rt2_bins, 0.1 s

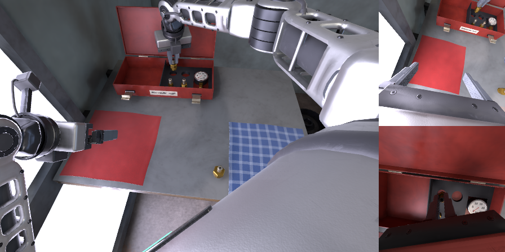R 634 -314 81, 25 -7 -97, -29 -96 -1, 11. L 416 31 153, 45 -35 -82, -61 -79 0, 110. Base. Head -33 55. Camera 101 -39 502, 48 -31 -82, -54 -84 0

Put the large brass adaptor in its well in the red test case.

0 128 128 127 128 128 128 237 128 128 128 128 128 128 0 128 128 128 128 128
